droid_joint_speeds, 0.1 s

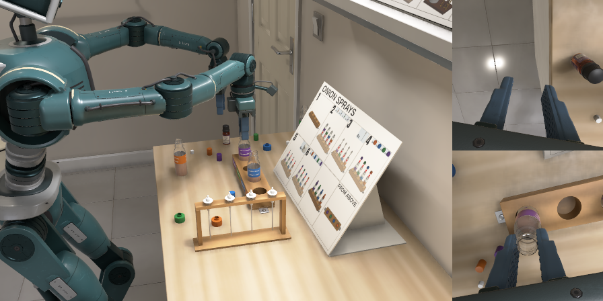R joints 87 -3 -87 48 -94 90 -129, 563 25 966, 0 0 -100, 0 -100 0, 22. L joints 92 46 -101 79 -87 82 -165, 539 296 945, 0 0 -100, -30 -95 0, 34. Torso joints 415. Base. Camera 301 -1313 1575, 14 89 -44, 98 -17 -4

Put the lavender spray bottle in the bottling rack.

[0.00, 0.01, 0.01, 0.01, 0.01, 0.00, 0.00, 1.00, 0.00, 0.00, 0.00, 0.00, 0.00, 0.00, 0.00, 0.70, 0.000, 0.000, 0.000, 0.00]
